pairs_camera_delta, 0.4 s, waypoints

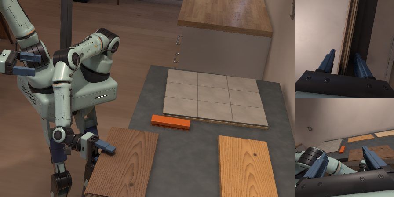R -408 -120 1572, 99 12 10, 2 53 -85, 94. L -134 210 1587, 86 31 -40, -9 87 48, 52. Camera 968, 8 -87 -49

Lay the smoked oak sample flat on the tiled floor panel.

L: position x=+0 y=-1 z=+0 rotation rx=+0.3 ry=-0.2 rz=+0.3 grip=-52
